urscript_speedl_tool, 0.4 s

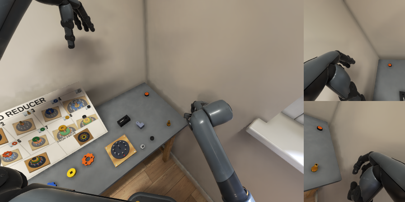R 206 545 349, 0 100 0, 14 0 99, 9, tips 18 29 107, 26 64 109, 6 44 75, -13 41 67. L -230 194 438, 0 100 0, -14 0 -99, 96, tips 17 13 122, 29 -106 123, 6 -107 125, -18 -107 121. Base. Camera 671, 0 77 64, 100 0 0

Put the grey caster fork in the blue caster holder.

speedl(in_tool([0.004, 0.001, 0.000, 0.00, 0.00, 0.00]), a=5) # right
rq_move(232) # right
set_thumb([0.000, 0.000, 0.000]) # right
set_index([0.000, 0.000, 0.000]) # right
set_middle([0.000, 0.000, 0.000]) # right
set_ring([0.000, 0.000, 0.000]) # right
speedl(in_tool([-0.004, 0.003, 0.000, 0.00, 0.00, 0.00]), a=5) # left
rq_move(0) # left
set_thumb([0.000, 0.000, 0.000]) # left
set_index([0.000, 0.000, 0.000]) # left
set_middle([0.000, 0.000, 0.000]) # left
set_ring([0.000, 0.000, 0.000]) # left
set_base([0.000, 0.000, -0.059])
